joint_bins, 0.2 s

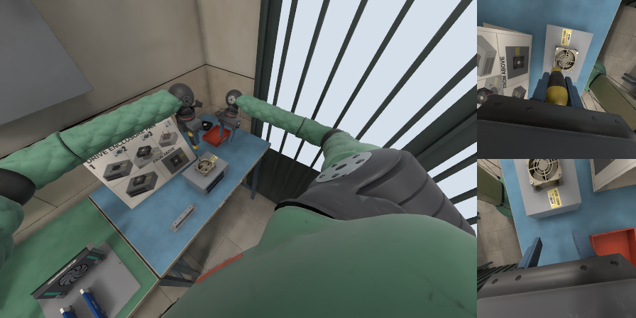R joints 27 56 -28 104 85 -94 -76, 683 -401 163, -12 41 -91, 96 28 0, 60. L joints 77 8 -85 97 77 -95 11, 664 -221 266, -1 0 -100, -97 -23 1, 29. Torso joints 874. Base. Head -38 50. Camera 126 -54 768, 50 -39 -77, -62 -79 0

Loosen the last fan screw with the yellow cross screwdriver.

128 128 128 128 128 128 128 138 132 126 124 126 130 133 54 0 128 128 128 128 128 128
